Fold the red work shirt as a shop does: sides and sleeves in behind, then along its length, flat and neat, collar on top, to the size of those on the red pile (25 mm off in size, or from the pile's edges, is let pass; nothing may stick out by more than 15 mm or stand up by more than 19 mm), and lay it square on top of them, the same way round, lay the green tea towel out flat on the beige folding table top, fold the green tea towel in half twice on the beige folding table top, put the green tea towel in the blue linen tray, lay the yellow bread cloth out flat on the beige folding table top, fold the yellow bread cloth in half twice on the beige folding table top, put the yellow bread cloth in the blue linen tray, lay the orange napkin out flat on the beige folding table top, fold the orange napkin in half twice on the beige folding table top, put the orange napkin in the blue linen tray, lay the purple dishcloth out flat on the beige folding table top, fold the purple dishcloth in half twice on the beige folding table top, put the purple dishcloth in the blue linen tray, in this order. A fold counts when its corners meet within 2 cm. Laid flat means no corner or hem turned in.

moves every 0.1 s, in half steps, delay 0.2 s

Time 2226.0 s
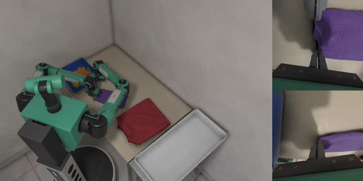C552 R415878553491589456598500480002e473812502 L411883528508600497591491461004e316816548

hold
hold
L498504498
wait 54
L498502498
hold
hold
L500500498
hold
hold
hold
hold
L500496498500502502500
R499496496 L500494498501502504500
R501494496 L501488496503500506500
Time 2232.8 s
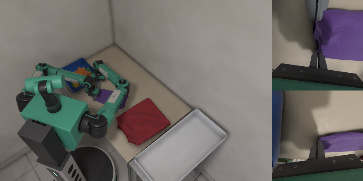C552 R415878553491589456598500480002e473812502 L411883528508600497591491460004e316816548

R503492495 L505482495503500510500
R505488493502500500500 L507476493505498509500
R507484491504500499500 L509476493505496507500
R509482491506500499500 L511476490507492505500
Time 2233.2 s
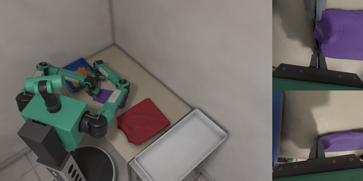C552 R415878552491589456598500480002e473811502 L411881528504600498591496460004e319814549

R509480493508500499500 L513476492506488501500
R509480493510500499500 L513476490506486499500
R511480492510500499500 L513478490506486497500
R511480492508500499500 L513480490504488499500
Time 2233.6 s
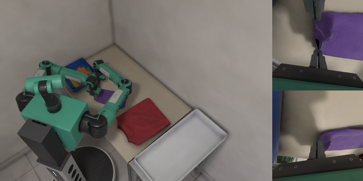C552 R417874551492591460598500480002e479808500 L413875527501600503594500466004e324811550

R511482492506500499500 L511484492504490499500
R505488493506500499500 L507488495
R503494495 L503492495502496500500
R502496498 L502496498
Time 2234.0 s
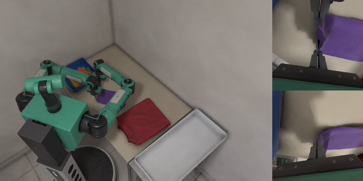C552 R419870550493594466598500480002e484806499 L416872525501600506597501474004e327810550

hold
hold
L500498498
hold
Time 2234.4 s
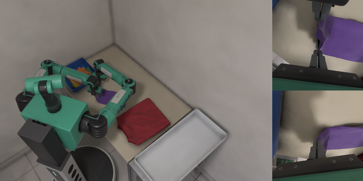C552 R419870550493594466598500480002e484806499 L416871525501600507597501475004e328810550

R498500498
R496504499 L498500498
R494508499502502500500 L496504499
R492512499 L492508499
R492516499502502498500 L492508499
R490520499500504498500 L490510499
